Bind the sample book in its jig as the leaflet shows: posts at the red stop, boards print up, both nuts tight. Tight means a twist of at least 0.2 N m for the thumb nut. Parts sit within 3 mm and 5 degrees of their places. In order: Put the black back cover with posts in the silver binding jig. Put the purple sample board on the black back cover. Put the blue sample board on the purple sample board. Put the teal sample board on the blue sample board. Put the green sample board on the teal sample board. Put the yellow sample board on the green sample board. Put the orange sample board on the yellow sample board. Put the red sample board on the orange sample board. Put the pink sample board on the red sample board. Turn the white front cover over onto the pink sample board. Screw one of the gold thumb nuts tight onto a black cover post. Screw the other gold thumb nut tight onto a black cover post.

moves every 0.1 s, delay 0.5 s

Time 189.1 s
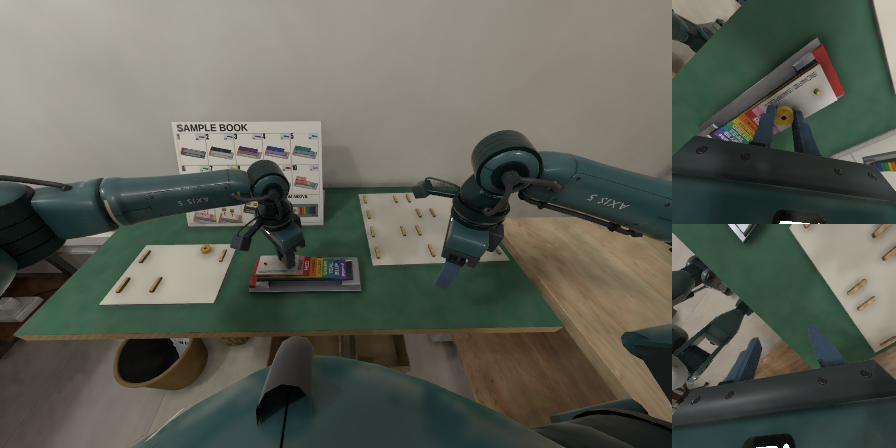C544 R553589311500600500546500589066e622547285 L473608330500600499438501579024e408543293

hold
hold
hold
L500500500500510500500
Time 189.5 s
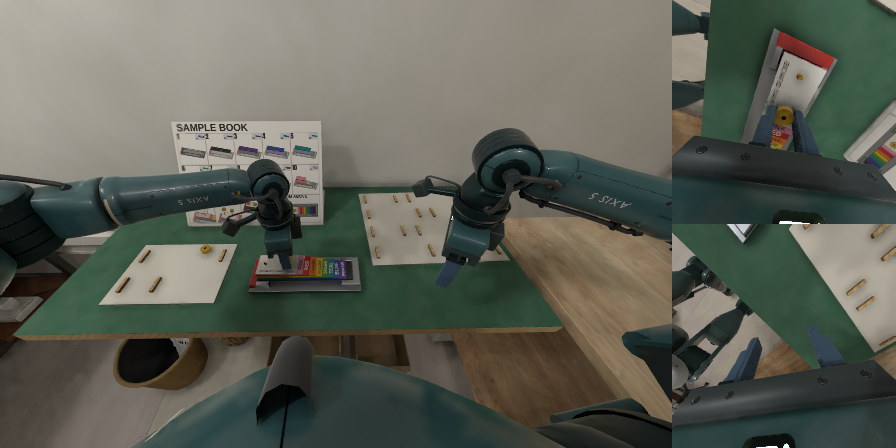C544 R553588311500600500546500589066e622547285 L473608330500600499488501599024e408543293

L500500500500522500500
L500500500500532500500
L500500500500540500500
L500500500500544500500
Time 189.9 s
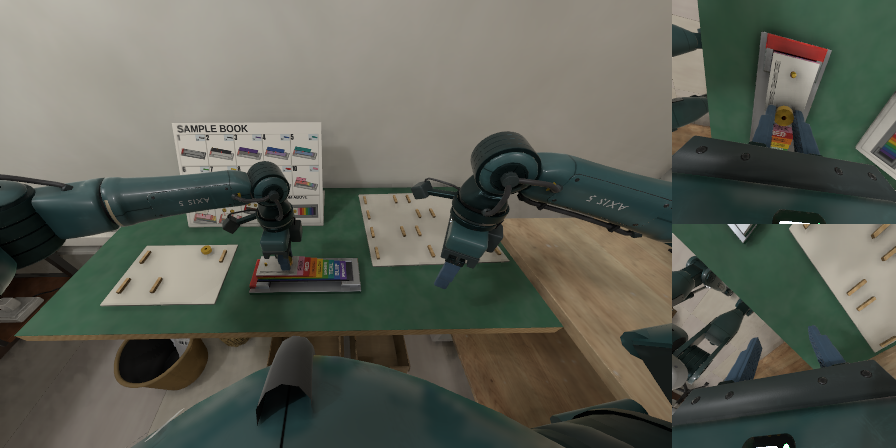C544 R553589311500600500546500589066e622547284 L473609330500600499500501600024e408543293

L500500499500545500500
L500500499500544500500
L499500499500544501500
L499501499500544501500
